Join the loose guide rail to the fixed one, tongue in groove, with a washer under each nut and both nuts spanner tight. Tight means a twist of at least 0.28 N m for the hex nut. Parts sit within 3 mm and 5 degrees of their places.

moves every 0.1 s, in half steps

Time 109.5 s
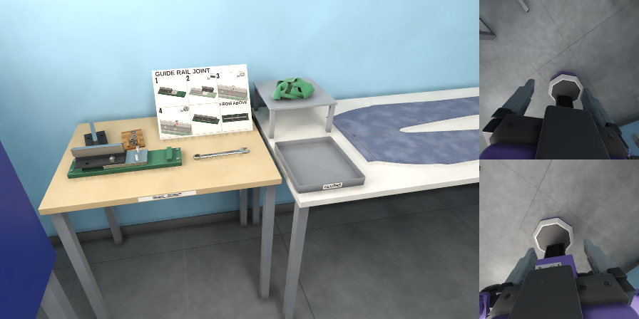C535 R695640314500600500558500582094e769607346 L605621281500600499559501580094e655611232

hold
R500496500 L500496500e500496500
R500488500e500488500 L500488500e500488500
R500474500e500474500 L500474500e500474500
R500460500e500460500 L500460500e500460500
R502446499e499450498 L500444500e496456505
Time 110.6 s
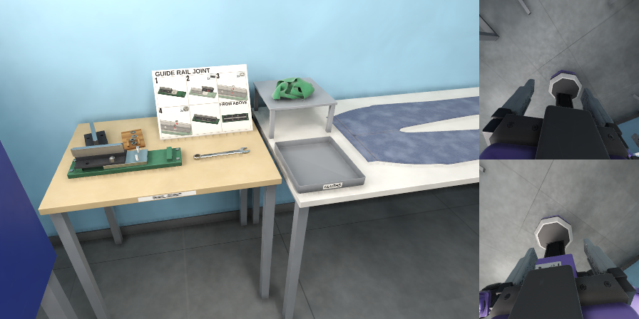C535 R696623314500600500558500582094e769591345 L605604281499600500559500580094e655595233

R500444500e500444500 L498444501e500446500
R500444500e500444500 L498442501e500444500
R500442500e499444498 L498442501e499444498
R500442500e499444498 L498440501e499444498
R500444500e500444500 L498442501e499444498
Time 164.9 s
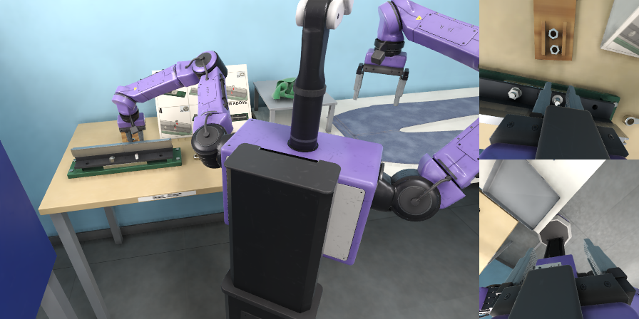C535 R593597458500600500590500457094e638564391 L397672532494597522598501519031e476588505

L455492615517470507500e473536514
L448498632520468508497e468548516
L447498639520466508500
L448500636520466508500
L448500632521466510500
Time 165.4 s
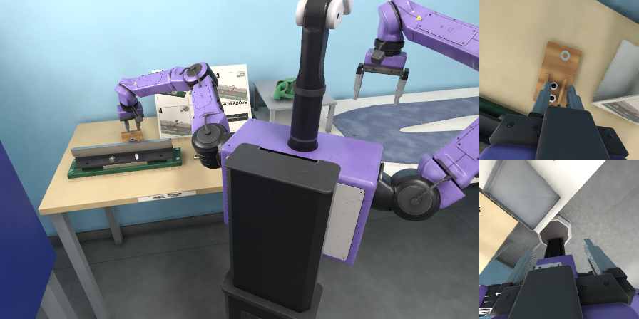C535 R593597458500600500590500457094e638564391 L385671562482593532590503543033e468598508

L445500626521466510500
L453508607520472508500
L468530574514480506500
L483536542511488504500e473550500
L494526519e490534503
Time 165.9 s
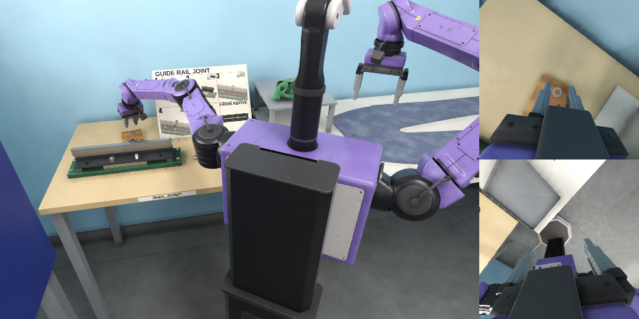C535 R593597458500600500590500457094e638564391 L378676580472589537581501558033e457611508

Le499516503
hold
L499500498
hold
L499506498
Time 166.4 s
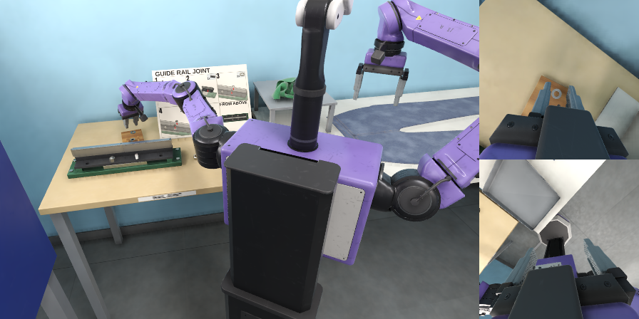C535 R593597458500600500590500457094e638564391 L377676580472588538581501558033e457613508

L503514496
L503524496
L505532497
L504532498
L504526498
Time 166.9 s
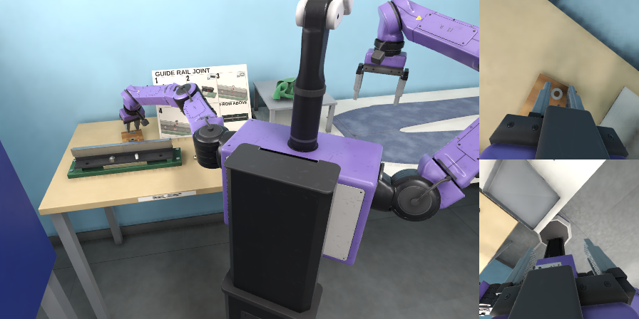C535 R593597458500600500590500457094e638564391 L378681580472588538581501558033e458615508

L502516499
hold
hold
hold
L500502500500500500467
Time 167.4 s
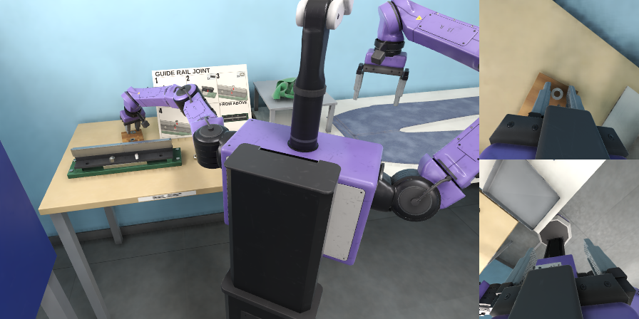C535 R593597458500600500590500457094e638564391 L378683579472588538581501558031e458616508

hold
hold
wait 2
L500496500
L500490500
L498478501
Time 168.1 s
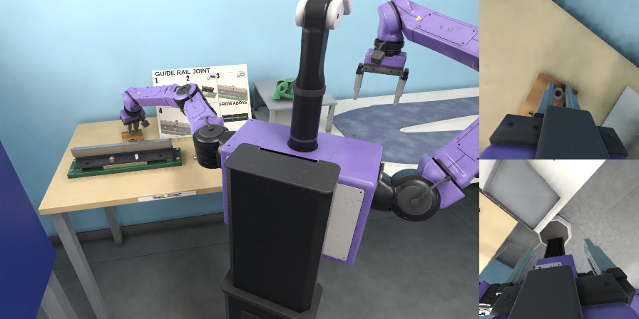C535 R593597458500600500590500457094e638564391 L378682579472588538581501558022e458616508

L498468501
L499464498
L499464498
L499476498
hold
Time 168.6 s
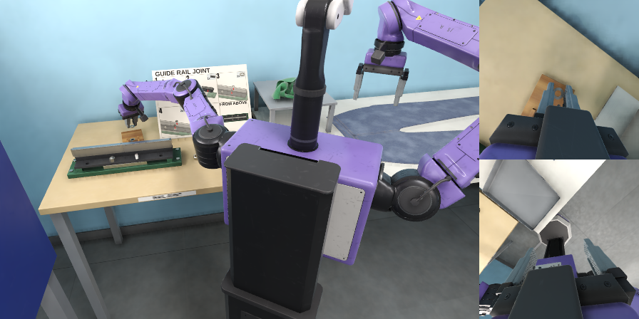C535 R593597458500600500590500457094e638564391 L378676579472588538581501558022e458612508

hold
hold
L520482490
L543464478e564460510
L574446465e600442512
L595444456e618436503
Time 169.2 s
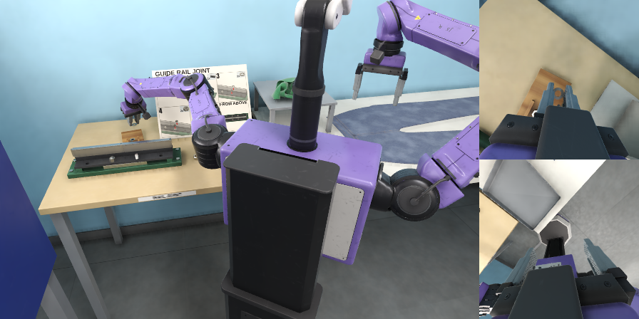C535 R593597458500600500590500457094e638564391 L384671577472588538581501558022e467606509

L612456447e629436493
L621476443e632444482
L627490437e634456472
L630498434e631464462
L627500433e624470453
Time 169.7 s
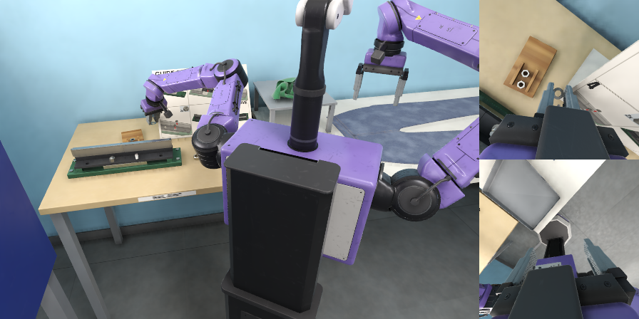C535 R593597458500600500590500457094e637564391 L409665565471587539581501558022e496594506

L621508434e613478449
L602540446e587498460
L577576457e562520477
L545598473e530536498
L519596484497500499500e508540512
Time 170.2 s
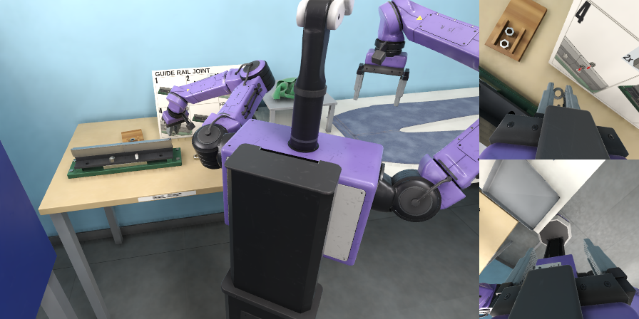C535 R593597458500600500590500457094e637564391 L429675554471588538581501559022e514595499

L504568491
L502540495
L501516497
L502506499
L500502500
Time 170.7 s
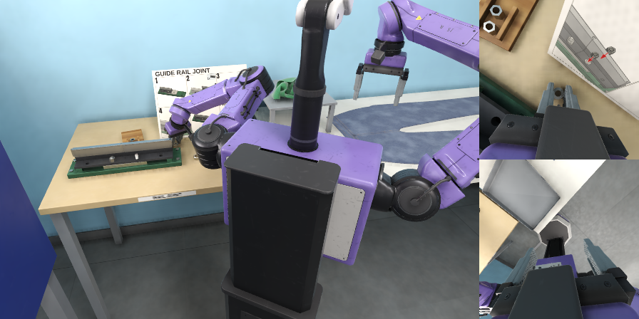C535 R593597458500600500590500457094e638564391 L430684553472588537581501558022e513599500

hold
hold
hold
L500500500500500500515
L500500500500500500513
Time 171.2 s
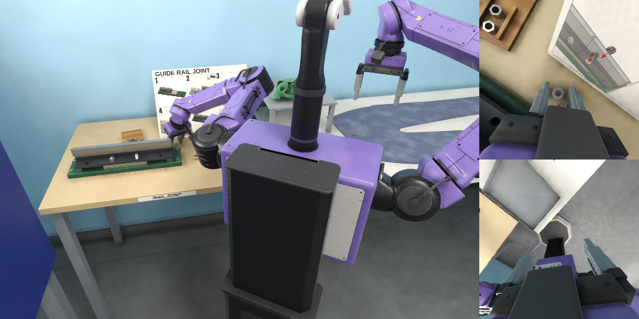C535 R593597458500600500590500457094e638564391 L430685553472588537581501558037e513599500

hold
hold
L500496500
L500480500
L500464500497502499500
L501462502486514494503
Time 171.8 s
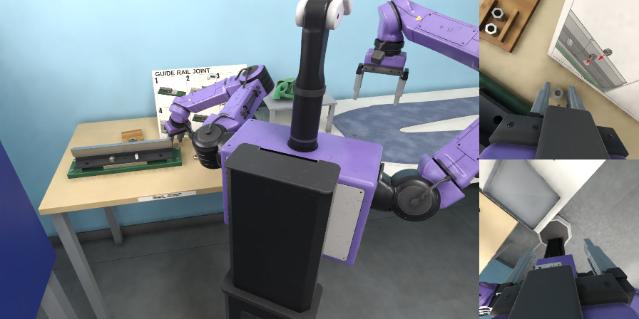C535 R593597458500600500590500457094e638564391 L430683553472588537581501558035e514597500

L503474501471528488500e463482512
L503490501460542482495e445492524
L503500496452548480500
L504504494446552478500
L502500490449550479500
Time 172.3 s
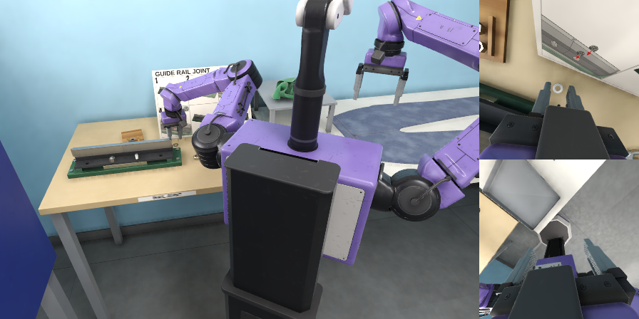C535 R593597458500600500590500457094e638564391 L431679553491598516595504532033e502595504

L501498493463536485500
L500498496480520492500
hold
hold
L500500500
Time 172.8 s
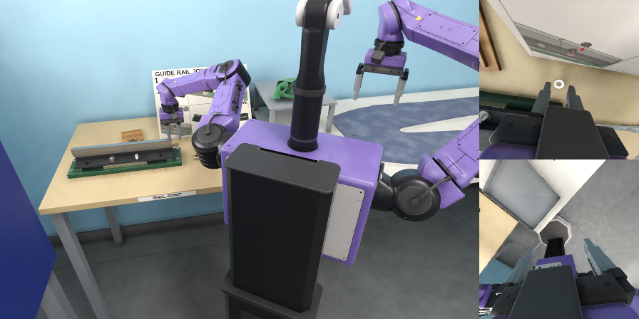C535 R593597458500600500590500457094e638564391 L431679552499600500599501515033e495595506

L499502498
L501514497
L502526495
L503536496e504522507
L502538499
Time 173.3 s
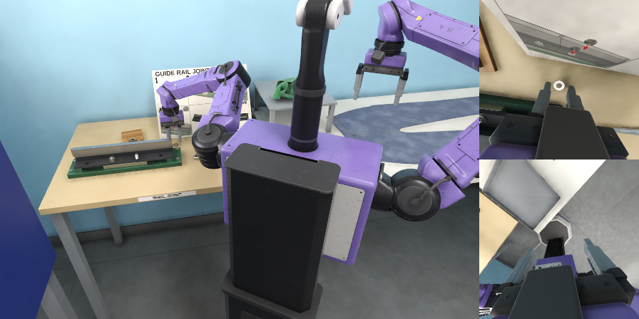C535 R593597458500600500590500457094e638564391 L431682551499600500599501515033e495597507

L503532501
L502522499
L502512499
hold
hold
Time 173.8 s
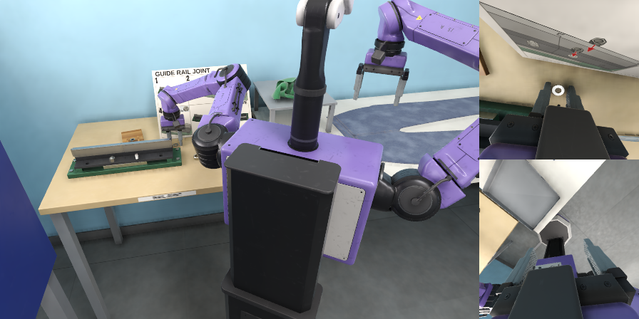C535 R593597458500600500590500457094e638564391 L431686551499600500599501515033e495599508

hold
L502506499500500500467
hold
L499506498
hold
L499502498
L500498500
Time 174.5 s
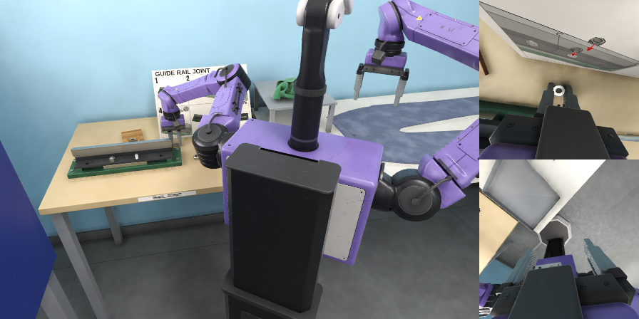C535 R593597458500600500590500457094e638564391 L432686551499600500599501515022e495599508

L500488500
L500476500
L499468498
L501466497
L499472498
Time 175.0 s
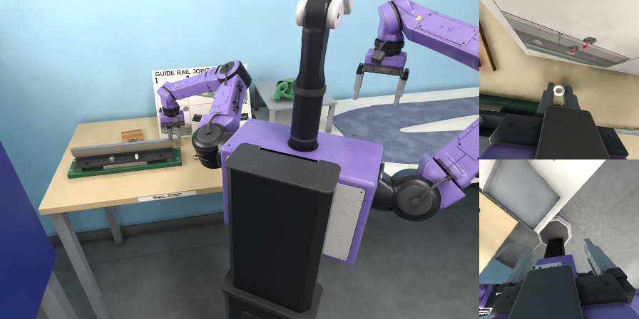C535 R593597458500600500590500457094e638564391 L431681551499600500599501515022e495596507

hold
L499494498
hold
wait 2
L492470493e502490495
L482440482e499474489
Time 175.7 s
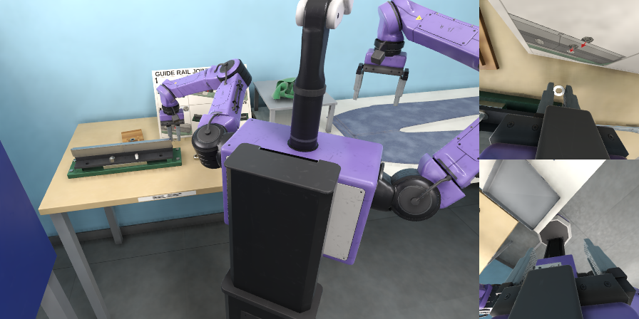C535 R593597458500600500590500457094e638564391 L431679551499600500599501515022e496595506

L472406472e497454481
L466390459e493444477
L455386447e486440473
L441392438e476444474
L423416429e461456481
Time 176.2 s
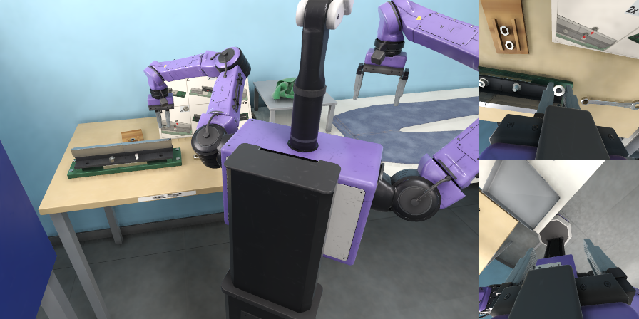C535 R593597458500600500590500457094e638564391 L424659543499600501599501515022e494584501

L406446422e446470491
L395476412e436484499
L397494407e436492501
L421502397e454492499
L448510394e476494497
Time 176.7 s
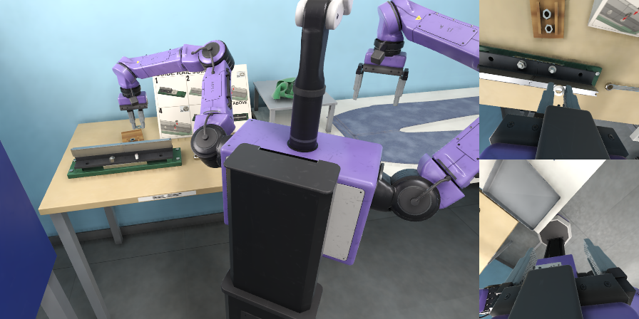C535 R593597458500600500590500457094e638564391 L403650523500600500599500515022e481579500

L479546414e492508506
L497586445e496528518
L506608477e494538523
L504602495e491540522
L503566501
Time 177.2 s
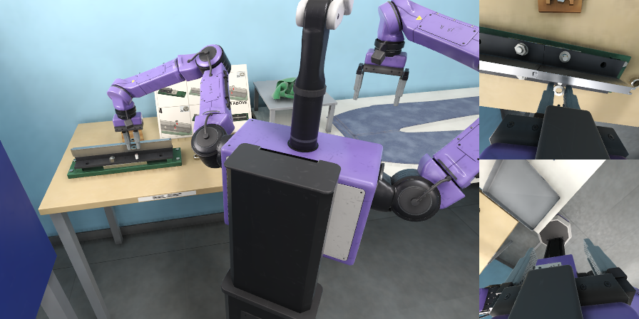C535 R593597458500600500590500457094e638564391 L401666511499600500599501515022e479584503

hold
L502506499
hold
hold
L502500499
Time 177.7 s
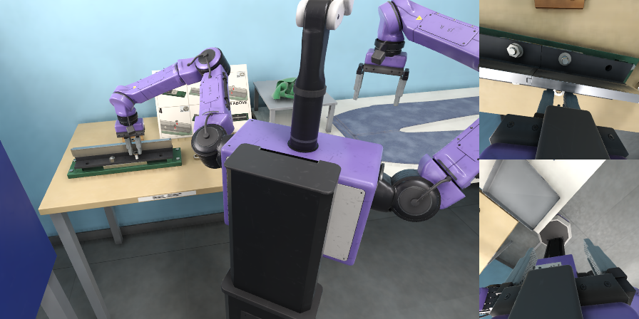C535 R593597458500600500590500457094e637564391 L401670511499600500599501515022e479585503

L504502495
L504502495
L504504498
L500508500
L500514500
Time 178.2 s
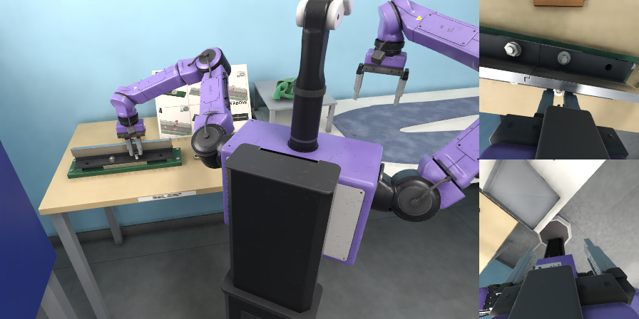C535 R593597458500600500590500457094e637564391 L401671511499600500599501515022e479585503

L500518500
L502518499
L502520499
L502516499
hold
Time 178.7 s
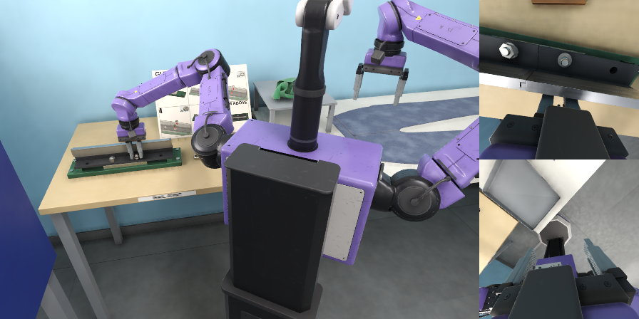C535 R593597458500600500590500457094e638564391 L401675511499600500599501515022e479587504

hold
L502502499
hold
hold
L502500499500500500514
L502500499500500500509
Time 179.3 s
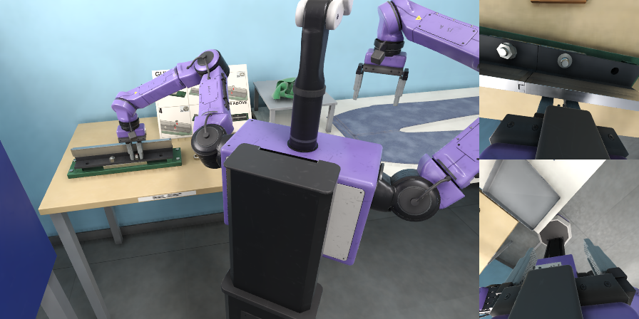C535 R593597458500600500590500457094e638564391 L401676511499600500599501515033e478587504

hold
hold
L499484498
L499458498e508486494
L499426498e515472486
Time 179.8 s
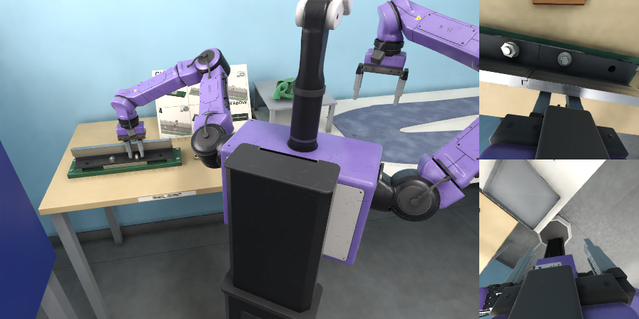C535 R593597458500600500590500457094e637564391 L401672511499600500599501515031e479586504

L502398499e519462479
L495400521499508498497e505466479
L479426556499520498500e481484489
L463462591499530498500
L455488615500538500500
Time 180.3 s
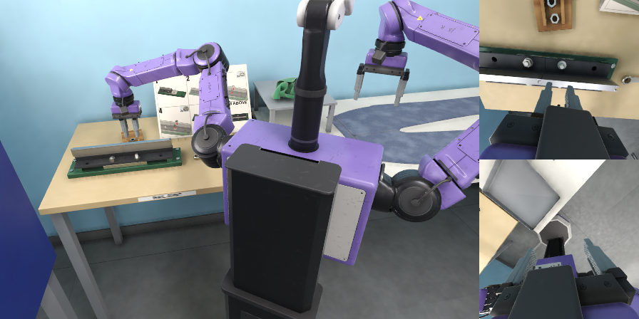C535 R593597458500600500590500457094e638564391 L398655521500600500600500503028e478581501

L457498623500540500500
L461500623501542502500e428538512
L466506618503540501500e425548511
L468526613503538501500
L473558592502530499500
